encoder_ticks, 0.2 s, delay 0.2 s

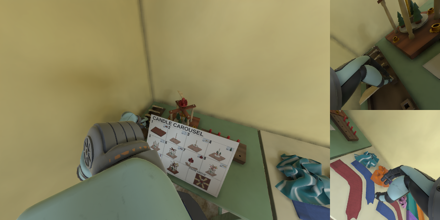R joints 29 83 -13 95 118 -76 -2, 482 -417 334, 9 -3 -100, 80 59 6, 32, tips 13 17 104, 20 61 105, 6 62 105. L joints -31 23 45 102 71 -67 12, 169 593 48, 10 -14 -98, -80 -60 0, 0, tips 13 -33 104, 14 -45 105, 6 -37 56. Torso joints 341. Base. Head 61 41. Camera 52 73 678, 34 66 -67, 87 -48 -3
2379,2987,1903,3133,3393,1187,2027,32,13,17,104,20,61,105,6,62,105,1693,2305,2555,3208,2858,1290,2187,0,13,-33,104,14,-45,105,6,-37,56,341,0,0,2048,2743,2516

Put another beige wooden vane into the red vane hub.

2379,2987,1903,3133,3393,1187,2027,32,13,17,104,20,61,105,6,62,105,1680,2319,2561,3236,2870,1269,2221,0,14,-44,99,16,-33,100,6,-37,53,341,0,0,2048,2743,2516
